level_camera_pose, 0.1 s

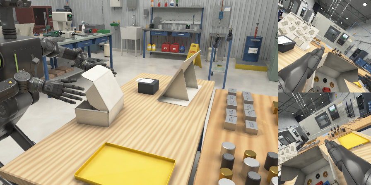R -298 357 960, 66 40 64, 72 -10 -68, 29, tips 56 104 74, 26 143 97, 4 153 102, -18 145 97, -40 123 85. L -240 360 1194, 15 31 -94, -99 10 -12, 30, tips 55 -104 74, 26 -143 97, 4 -154 102, -18 -145 98, -39 -122 87. Base. Camera 538, 0 36 93, 100 -1 0
R426589490566540564572490432029t500500500i500500500m500500500r500500500l500500500 L440590548515531406401510488030t500500500i500500500m500500500r500500500l500500500 B500500500

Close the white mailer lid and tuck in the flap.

R425587487560554559577482438029m500499501r500500501l500501500 L442589552506541409402517501029t500500501m500501499l500498497
